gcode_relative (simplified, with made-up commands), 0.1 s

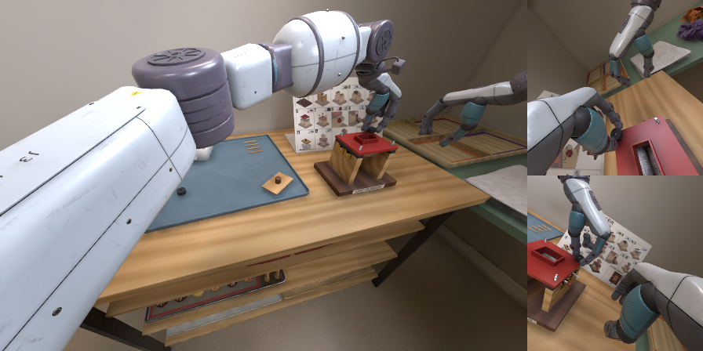R 704 -590 166, 11 5 -99, 99 11 11, 45, tips 22 25 153, 29 90 155, 6 91 154. L 782 -430 168, 0 0 -100, -31 95 0, 1, tips 8 -43 154, 36 -75 155, 9 -55 88. Camera 262 -9 405, 78 -8 -62, -11 -99 0

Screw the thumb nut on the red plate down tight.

T1 G91 G1 X0.0 Y0.0 Z0.0 A0.0 B0.0 C0.0 S45.4
T2 G91 G1 X0.0 Y0.0 Z0.0 A0.0 B0.0 C0.0 S0.0
T2 M100 (thumb) -3.2 4.5 0.8
T2 M100 (index) 2.7 -4.5 1.3
